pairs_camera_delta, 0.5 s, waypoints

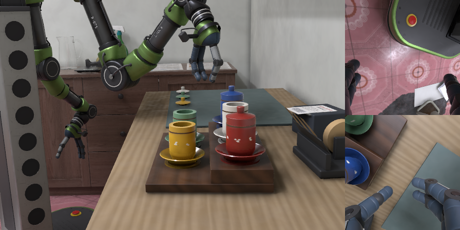R 98 -111 1165, 3 97 23, -56 -17 81, 30, tips 0 -24 146, 12 23 146, -12 23 147. L -489 194 1958, -12 99 -3, -56 -9 -82, 126, tips 0 75 145, 12 -74 147, -12 -74 147. Base. Camera 1114, -3 -97 -23

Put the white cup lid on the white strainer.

R: position x=-19 y=-21 z=+213 rotation rx=-0.4 ry=-21.8 rz=-4.8 grip=+1 index index_x=+0 index_y=+0 index_z=+0 middle middle_x=+0 middle_y=+0 middle_z=+0 | L: position x=+0 y=+0 z=+0 rotation rx=+0.0 ry=+0.0 rz=-0.1 | base forward=+0 left=+0 turn_left=+0.0
